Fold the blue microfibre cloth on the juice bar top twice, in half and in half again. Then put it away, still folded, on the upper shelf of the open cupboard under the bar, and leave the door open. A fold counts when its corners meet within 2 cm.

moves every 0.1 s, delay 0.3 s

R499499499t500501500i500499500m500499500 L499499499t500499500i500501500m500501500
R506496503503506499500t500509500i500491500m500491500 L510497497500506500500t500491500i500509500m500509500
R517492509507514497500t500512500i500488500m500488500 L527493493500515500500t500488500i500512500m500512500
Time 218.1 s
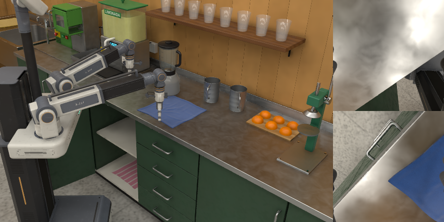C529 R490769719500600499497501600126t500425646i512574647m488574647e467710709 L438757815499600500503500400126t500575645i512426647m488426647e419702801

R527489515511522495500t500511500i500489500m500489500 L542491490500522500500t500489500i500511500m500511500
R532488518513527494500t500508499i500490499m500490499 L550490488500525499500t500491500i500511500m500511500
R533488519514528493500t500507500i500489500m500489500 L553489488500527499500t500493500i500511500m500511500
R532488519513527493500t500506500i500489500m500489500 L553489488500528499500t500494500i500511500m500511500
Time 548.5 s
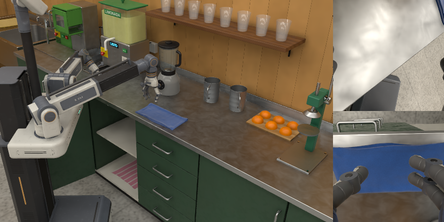C529 R478754738500600500425500566049t500466646i512533647m488532646e456698724 L390772833562571466521443421126t500575645i512426646m488426647e350728830

R506511505501500500500
R512524512502500500500
R516533517502500499500
R518536519502500499500
R518537520503500499500
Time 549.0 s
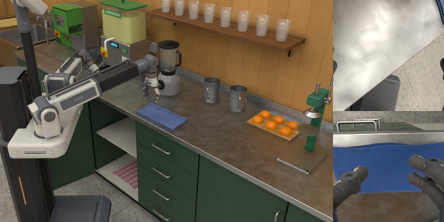C529 R479758740500600501425499567049t500466646i512533647m488532646e459702726 L391772833562571466521443421126t500575645i512426646m488426647e350728830

R518536519503500498500
R514531515
R511525511502500499500
R507518506
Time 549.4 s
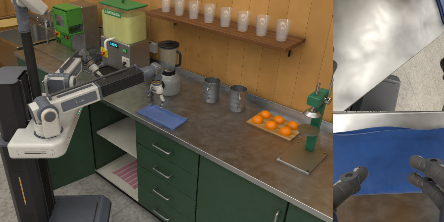C529 R486771747501600504425498566049t500466646i512533647m488532646e464712731 L391772833562571466521443421126t500575645i512426646m488426647e350728830

R504513503
R501510501 L499498499
R500511500
R500511499
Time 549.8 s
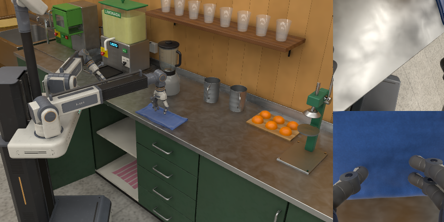C529 R492784753502600506425498566049t500466646i512533647m488532646e469723735 L391772833562571466521443421126t500575645i512426646m488426647e350728830

R500509499
R500505499
hold
hold
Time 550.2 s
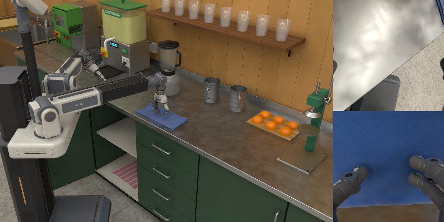C529 R492788754502600506425498566049t500466646i512533647m488532646e469727736 L391772833562571466521443421126t500575645i512426646m488426647e350728830

Rt500504500i500495500m500496500
R499501499t500505500
Rt500505500i500495500m500495500
Rt500505500i500495500m500495500
Rt500505500i500495500
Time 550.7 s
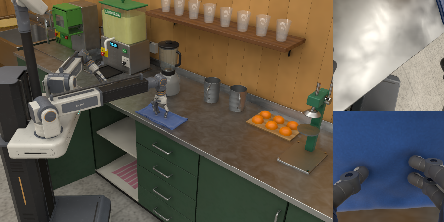C529 R492790754503600506425498566045t500468646i512531647m488530646e469728735 L391772833562571466521443421126t500575645i512426646m488426647e350728830

Rt500505500i500495500m500496500
Rt500505500i500495500m500496500
Rt500505500i500494500m500496500
Rt500505500m500496500
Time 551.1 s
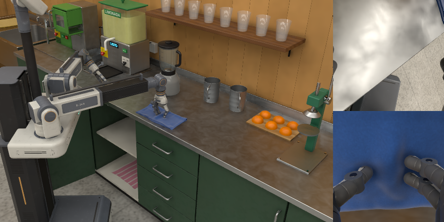C529 R492790754503600506425498566037t500472646i512527647m488526646e469728736 L391772833562571466521443421126t500575645i512426646m488426647e350728830

Rt500505500i500494500m500496500
Rt500505500i500494500m500496500
Rt500505500m500496500
Rt500505500i500494500m500496500
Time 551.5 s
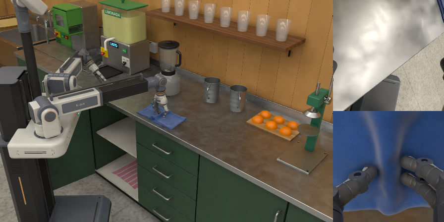C529 R492790754503600506425498566026t500478646i512521647m488522646e469728735 L391772833562571466521443421126t500575645i512426646m488426647e350728830

Rt500505500i500494500m500496500
Rt500505500i500494500m500496500
Rt500505500i500494500m500496501
Rt500506499i500494499m500496500
